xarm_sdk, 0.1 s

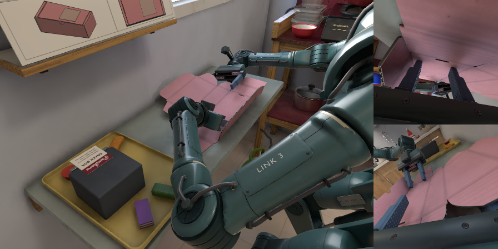R 536 -94 55, -12 98 -17, 96 7 -28, 108. L 434 64 27, 7 -82 -57, 100 7 1, 50. Base. Camera 68 621 475, 54 -61 -58, -76 -65 -2
right.set_servo_cartesian([536.2, -94.3, 55.5, -121.9, -71.1, 37.5])
right.set_gripper_position(834)
left.set_servo_cartesian([434.5, 64.3, 26.7, 179.1, 55.3, 93.6])
left.set_gripper_position(387)
base.move(0.0, 0.0, 0.0)

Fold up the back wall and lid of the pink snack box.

right.set_servo_cartesian([536.4, -94.3, 56.1, -122.0, -71.3, 37.6])
left.set_servo_cartesian([434.3, 64.6, 17.0, 179.7, 55.0, 94.0])
base.move(0.1, 0.0, 0.0)
